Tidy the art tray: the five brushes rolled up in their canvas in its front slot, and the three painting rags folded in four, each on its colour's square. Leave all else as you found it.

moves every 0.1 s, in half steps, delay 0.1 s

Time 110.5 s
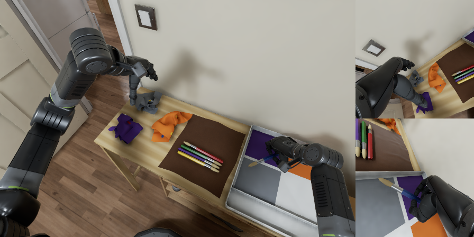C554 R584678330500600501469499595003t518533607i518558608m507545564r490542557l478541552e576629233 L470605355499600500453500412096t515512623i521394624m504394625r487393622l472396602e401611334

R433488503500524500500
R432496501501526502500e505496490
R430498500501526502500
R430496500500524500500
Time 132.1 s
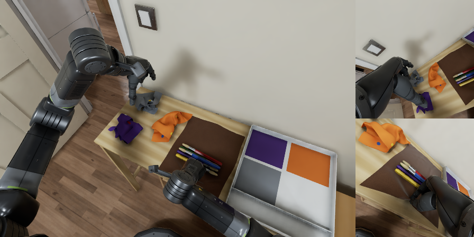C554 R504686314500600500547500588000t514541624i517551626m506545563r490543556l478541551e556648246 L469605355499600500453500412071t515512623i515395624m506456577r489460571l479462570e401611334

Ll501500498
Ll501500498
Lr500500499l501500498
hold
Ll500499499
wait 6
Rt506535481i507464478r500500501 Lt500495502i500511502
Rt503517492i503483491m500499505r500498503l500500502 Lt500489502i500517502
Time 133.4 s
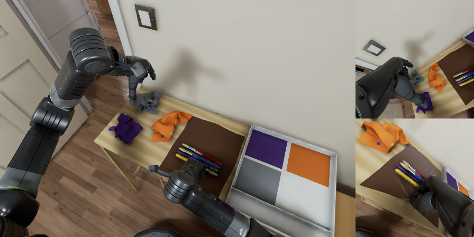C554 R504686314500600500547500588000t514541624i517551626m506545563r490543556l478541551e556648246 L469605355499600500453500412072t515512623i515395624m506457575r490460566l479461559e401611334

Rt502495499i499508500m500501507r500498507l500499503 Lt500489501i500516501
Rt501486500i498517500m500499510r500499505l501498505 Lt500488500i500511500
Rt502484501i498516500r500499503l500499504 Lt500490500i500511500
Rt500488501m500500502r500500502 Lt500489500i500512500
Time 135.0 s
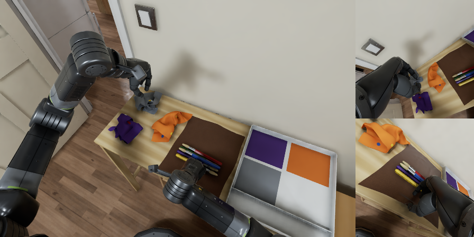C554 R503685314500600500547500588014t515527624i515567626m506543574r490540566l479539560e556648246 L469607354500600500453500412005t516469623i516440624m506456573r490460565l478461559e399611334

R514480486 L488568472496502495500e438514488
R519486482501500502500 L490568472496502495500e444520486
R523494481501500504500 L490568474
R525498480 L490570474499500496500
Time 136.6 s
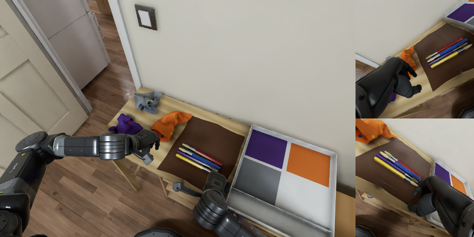C554 R521682300493600505547499588014t515527624i515567626m506543574r490540566l479539560e573643224 L471666329509600496453501412013t515473625i515434625m506456574r490460566l478461559e379639321

R518510485501500502500e509496471 L523560468
R512516491e505500479 L515558482
R505516496 L509552490
R499514498 L505540496
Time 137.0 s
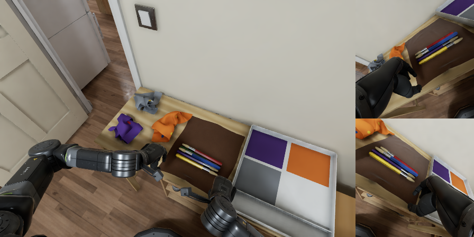C554 R525684297491599505547500588014t515527624i515567626m506543574r490540566l479539560e575642218 L476679323509600496453501412013t515473625i515434625m506456574r490460566l478461559e383647318

R499508498 L504524499
L502510499
R499500498
hold
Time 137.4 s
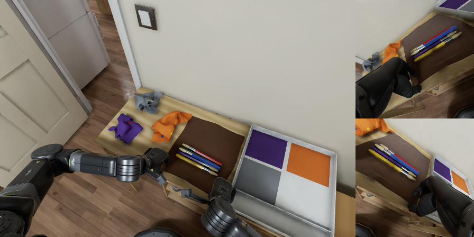C554 R525686297491599505547500588014t515527624i515567626m506543574r490540566l479539560e575643217 L477685323509600496453501412013t515473625i515434625m506456574r490460566l478461559e383650316

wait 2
R498498501
L497496499
R498498501
hold
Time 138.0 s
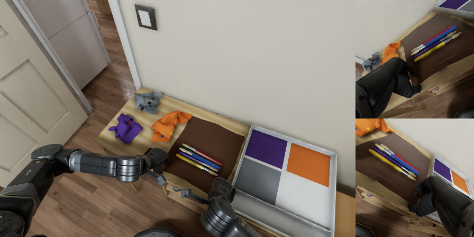C554 R525686297491599505547500588014t515527624i515567626m506543574r490540566l479539560e574643217 L477685322509600496453501412013t515473625i515434625m506456574r490460566l478461559e383650316

hold
hold
R500500500502500499500 L500500500
R500502500 L501502502502498499500
L501506502
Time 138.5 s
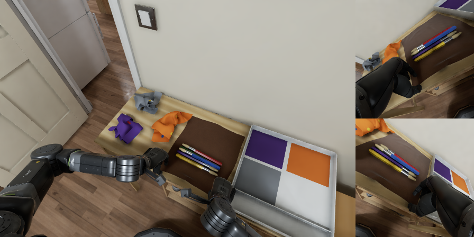C554 R525686297491599506547499588014t515527624i515567626m506543574r490540566l479539560e574643217 L477685323509600496453501412013t515473625i515434625m506456574r490460566l478461559e383649316

R499502498 L501506502
R499504498 L501504502
L500504500
R500500500
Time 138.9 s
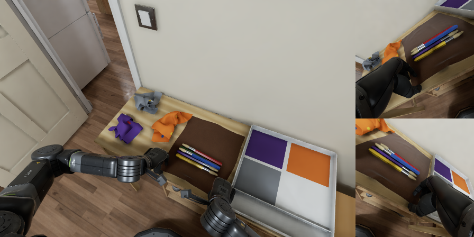C554 R525687297491599506547499588014t515527624i515567626m506543574r490540566l479539560e574643217 L477686323509600497454502411013t515473625i515434625m506456574r490460566l478461559e383650316

R500502500 L499502498
hold
Rt500501500
hold
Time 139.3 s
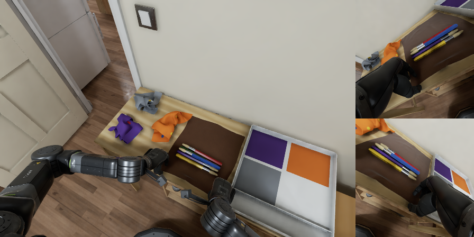C554 R525687297491599506547499588014t515526624i515567626m506543574r490540566l479539560e574643217 L477687323509600497454502411013t515473625i515434625m506456574r490460566l478461559e383650316

hold
R501502502t500505500i500495500 L501498502t500493500i500504500
R501500504 L501498504
R502500506t500506500i500494500 L504498505i500504500
R502500506t500505500i501494500 L504500505t500494499i500504500
R504500505t500505500i501494500 L502498506t500495499i500504500
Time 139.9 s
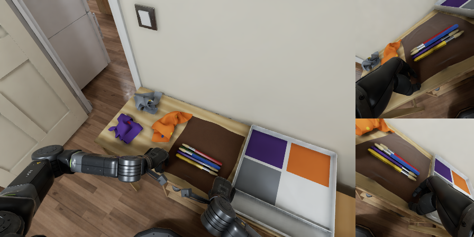C554 R525687298491599506547499588007t515531625i515562626m506544574r490540566l479539560e574643217 L478687324509600497454502411005t515467625i515438625m506456574r490460566l478461559e383650316

R504500505t500506500i501494500 L502498506t500495500i501505500
Rt500506500i501494500 Li501505500
Rt500506500i501494500 Lt500497500i501505500
R500502500t500506499i501494499 Lt500495500i500505500
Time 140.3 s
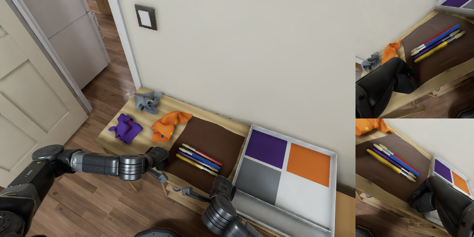C554 R526687299491599506547499588000t515536625i517555626m506544574r490540566l479539560e574643217 L478687325509600497454502411000t515462625i516443625m506456574r490460566l478461559e384650316

Rt500507499i501493498 Li500505500
Rt500508499 L500500500t500495500i501505499
R500500500 L500502500t500495500i501506499
Rt501511496i501491497 Lt500494499i501506498
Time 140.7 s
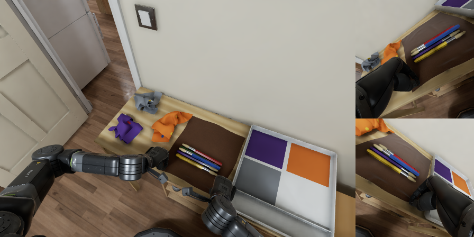C554 R526687299491599506547499588000t515539626i517553626m506544574r490540566l479539560e574643217 L478687325509600497454502411000t515459625i517447626m506456574r490460566l478461559e384650316

Rt503525489i504475489m500500497r500500498l500500498 L500504500t500494499
Rt505538479i507463478r500500497 Lt501494498
Rt506541476i509460474m500500497l501500497 Lt502482492i503517493m500500498r500500498l501500499
Rt506542476m500500497r500500497l501501497 Lt504467485i506531484m500500497r500500497l501500497
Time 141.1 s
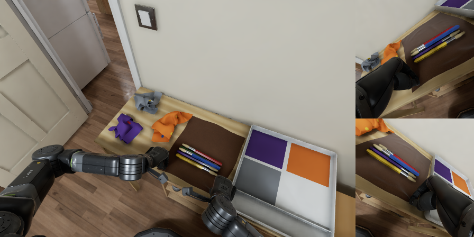C554 R526687299491599506547499588000t514540625i517551626m506544572r490540564l479539558e574643217 L478687325509600497453502411000t515458625i516447626m506456574r490460566l478461559e384650316

Rt508540477m500500497r500500497 Lt506457476i509541474m500500497
Rt510524488i504483488m500500497l500500498 Lm500500497r500500497l501500497
Rt509519492i502489493m500500497r500500497l500500498 Lt507459477m500500497r500500497l501500498
Rt510522489i503486490m500500497l500500498 Lm500500497l500500498
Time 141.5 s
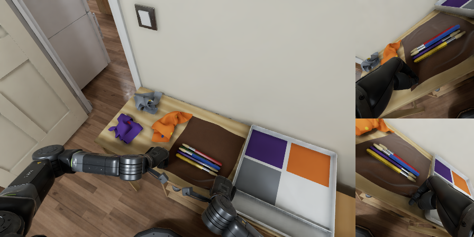C554 R526687299491599506547499588000t508555619i520532617m506545569r490540561l479540555e574643217 L478687325509600497453502411000t511453624i517447626m506456571r490460562l479461556e384650316

Rt511527485i504481485m500500497r500501497l500501498 Lm500500497r500500497l500500498
Rt512527484i505479483m500500497l500501498 Lm500500497l500500498
Rm500500497r500501498l500501498 Lm500500497r500499497l500499498
Ri505482486m500500497r499501498 Lm500500497l500499498
Rt512525485i504483487l500501499 Lm500500497
Rm500499498r499501499 Lm500500497r499499498l500499499
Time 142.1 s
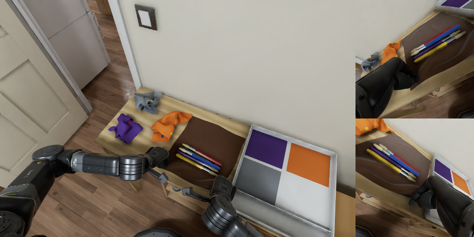C554 R526687299491599506547499588000t508557618i520531617m506548568r490542557l478541551e574643217 L478687325509600497454502411000t510452624i517448626m506455567r490459558l479460552e384650316

Rr500501499 Lm500500497l500499499
Ri504483486 Lr500499499
Rr500501500 Lr500498499
Lm500500498
Ri504485488
Lm500501498
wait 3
Rt511522487
hold
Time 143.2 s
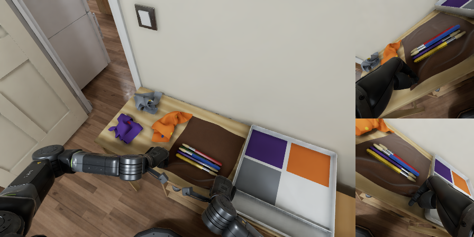C554 R526687299491599506547499588000t508558617i521529615m506549568r490543556l478542551e574643217 L478687325509600497454502411000t510452623i517448626m506454564r490457556l478459551e384650316

hold
Ri503489490
hold
Ri502490492
Ri502491493m500498499
hold
Ri503489491m500498499
Rt508519489
Rm501498499
hold
